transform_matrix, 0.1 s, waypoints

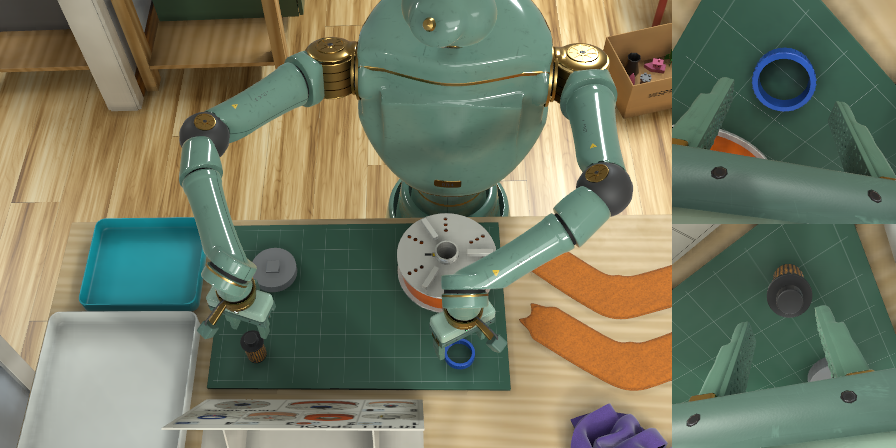R 597 -348 136, 0 0 -100, -25 -97 0, 50. L 565 44 67, -1 0 -100, 55 -84 0, 78. Base. Camera 1274 23 1571, -53 -14 -83, -12 99 -9
right matrix: 0.969 -0.247 0.001 0.597 -0.247 -0.969 -0.003 -0.348 0.001 0.002 -1.000 0.136; gripper: 0.050
left matrix: 0.836 0.549 -0.008 0.565 0.549 -0.836 -0.001 0.044 -0.007 -0.003 -1.000 0.067; gripper: 0.078
base: 0.000 0.000 0.000

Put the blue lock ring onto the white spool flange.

right matrix: 0.971 -0.239 -0.001 0.600 -0.239 -0.971 -0.002 -0.353 0.000 0.002 -1.000 0.136
left matrix: 0.836 0.549 -0.005 0.565 0.549 -0.836 -0.002 0.043 -0.005 -0.001 -1.000 0.062
